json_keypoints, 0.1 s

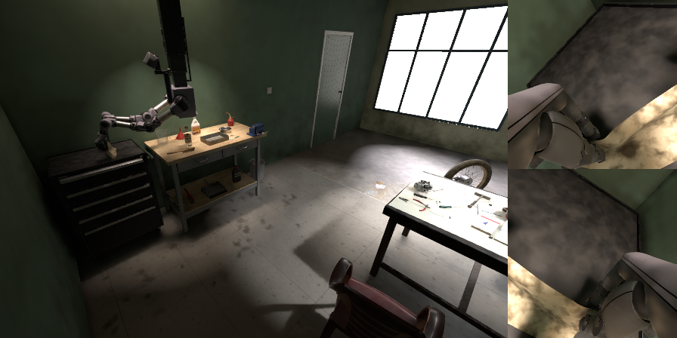R 691 -95 304, -26 0 -96, 96 0 -26, 0, tips 15 36 125, 21 51 126, 5 49 126, -12 42 59, -28 39 54. L 689 103 302, -21 0 -98, -98 0 21, 0, tips 14 -37 126, 21 -51 126, 5 -50 126, -12 -42 59, -27 -39 54. Base. Camera 317 2194 1037, -38 -80 -47, -90 43 0
{"right": {"points": [722.7, -94.0, 419.6, 681.5, -94.5, 306.5, 700.8, -94.5, 301.2], "thumb": [14.5, 35.9, 125.2], "index": [20.7, 50.5, 125.7], "middle": [5.0, 49.0, 125.7], "ring": [-11.6, 41.8, 58.9], "little": [-27.5, 39.3, 53.6]}, "left": {"points": [714.2, 103.3, 419.5, 678.9, 103.2, 304.4, 698.4, 103.2, 300.1], "thumb": [14.3, -36.7, 125.9], "index": [20.7, -50.9, 125.7], "middle": [5.0, -49.5, 126.3], "ring": [-11.6, -41.7, 58.8], "little": [-27.4, -38.8, 53.8]}, "base": [0.0, 0.0, 0.000]}

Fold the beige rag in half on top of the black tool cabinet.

{"right": {"points": [731.4, -94.0, 398.3, 705.2, -94.5, 280.8, 725.3, -94.5, 278.0], "thumb": [15.6, 45.6, 122.4], "index": [20.8, 45.4, 124.0], "middle": [5.0, 45.4, 124.0], "ring": [-11.5, 41.9, 58.9], "little": [-27.1, 38.6, 54.3]}, "left": {"points": [726.5, 103.3, 397.2, 703.2, 103.2, 279.1, 723.5, 103.2, 276.8], "thumb": [15.3, -49.7, 122.1], "index": [20.7, -47.2, 124.4], "middle": [5.0, -45.3, 123.3], "ring": [-11.4, -41.0, 59.0], "little": [-27.1, -38.6, 54.1]}, "base": [0.2, 0.0, 0.000]}
